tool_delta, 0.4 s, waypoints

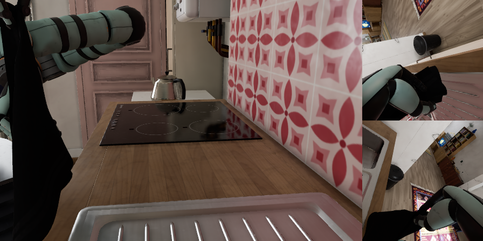R -218 -23 414, 0 100 0, -51 0 -86, 0, tips 12 33 104, 14 44 105, 5 38 52. L -221 158 465, 77 63 -13, 39 -30 87, 14, tips 13 -21 105, 13 -57 106, 5 -36 62. Camera 323, 0 27 96, 100 0 0

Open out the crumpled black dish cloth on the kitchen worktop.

R500499500t504523489i504479489m500500500 L500500500500501500488t500491500i501510500m500500500
